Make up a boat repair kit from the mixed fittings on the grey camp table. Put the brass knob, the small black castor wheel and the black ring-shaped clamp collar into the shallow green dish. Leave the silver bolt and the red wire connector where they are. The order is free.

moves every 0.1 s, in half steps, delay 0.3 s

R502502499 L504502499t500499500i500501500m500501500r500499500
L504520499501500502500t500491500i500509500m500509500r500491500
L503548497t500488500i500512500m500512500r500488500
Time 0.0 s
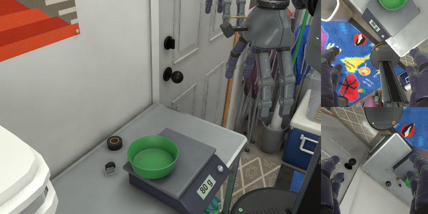C534 R551563478500600500517500402151t522413676i522587676m478587676r478413676e612486566 L553578383500600500482500598151t522588676i522412676m478412676r478588676e646498330

R504500499 L505576484504500507500t500489500i500511500m500511500r500489500
L509594470511498515500t500492500i500511500m500511500r500489500
L513592460515496521500t500495500i500511500m500511500r500489500e550570451
L510574453515496522500t500495500i500511500m500511500r500489500e563568460
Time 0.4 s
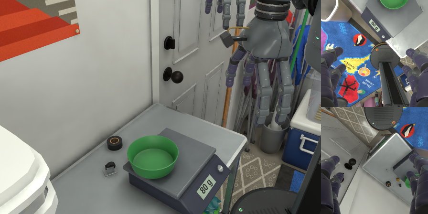C534 R551564478500600500517500402151t522413676i522587676m478587676r478413676e611486566 L553590381496600502482497598131t522575676i522425676m478425676r478575676e646502328

L507558450514496525500t500494500i500511500m500511500r500489500e567584460
L499544456513496523500t500493500i500511500m500511500r500489500e558590465
L486534462512496519500t500492500i500511500m500511500r500489500e543560483
L479530460510494518500t500492500i500512500m500512500r500488500e532524496
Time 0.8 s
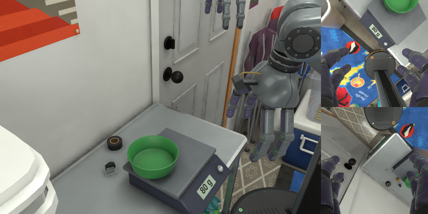C534 R551563477500600500517500402151t522413676i522587676m478587676r478413676e611487566 L553604372481597512481484597113t522569676i522437676m478437676r478563676e660520317

L463520463513492521500t500491500i500512500m500512500r500488500e524528495
L444510469517490526500t500491500i500512500m500512500r500488500e510540491
L430504482518488530500t500491500i500512500m500512500r500488500e493558485
L419498494520486529500t500491500i500512500m500512500r500488500
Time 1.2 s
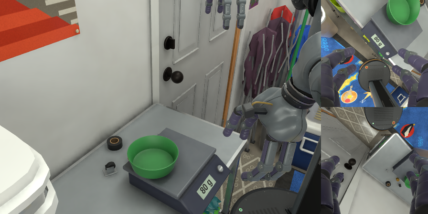C534 R551563478500600500517500402151t522413676i522587676m478587676r478413676e611486566 L546609365466591521480471594089t522559676i522450676m478450676r478550676e669530314

L423496507516488524500t500489500i500512500m500512500r500488500
L431494515512490519500t500488500i500505500m500505500r500495500
R501502504 L436492518510490518500t500488500i500506500m500506500r500494500e463622497
L439492521506492513500t500488500e449612505
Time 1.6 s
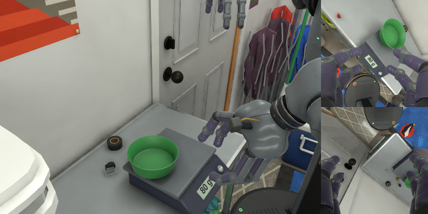C534 R551563477500600500517500402151t522413676i522587676m478587676r478413676e611486566 L527609364445578530480453586060t522545676i522466676m478466676r478534676e666546311

L439490527502494508500t500496499i500508498m500508498r500492498
L436494530501494504500t500498500i500502500m500502500r500498500
R502502499 L429496535500496500500t500495499i500505499m500505499r500495499
L425496540496500495500t500486497i500516496m500516496r500485496
